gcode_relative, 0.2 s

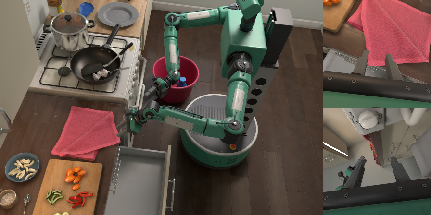R 542 355 871, 61 78 -11, -16 -1 -99, 57. L 649 649 957, 69 15 -71, 22 -98 1, 36. Camera 465 1540 2291, 0 -62 -78, -99 -9 8

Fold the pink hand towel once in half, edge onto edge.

T2 G91 G1 X9.1 Y-1.4 Z-22.6 A0.0 B0.1 C-0.5 S35.8
